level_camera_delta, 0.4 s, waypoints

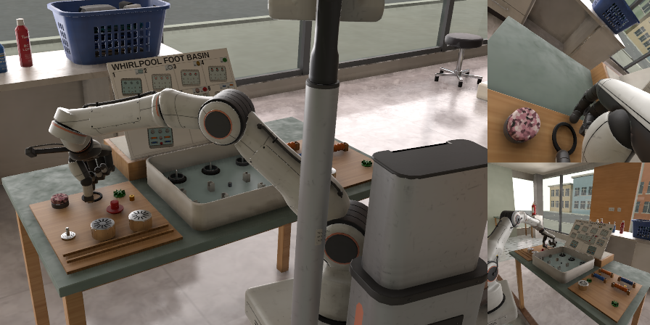R -415 744 1381, 14 99 2, -17 0 99, 33, tips 22 29 161, 22 105 163, 9 62 105, -14 57 94, -30 55 84. Base. Camera 754, 1 42 91, 100 -2 0

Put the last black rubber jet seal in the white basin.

R499506501500500500494t501504497i500496497m500500498r500500498l501501499 B500500500
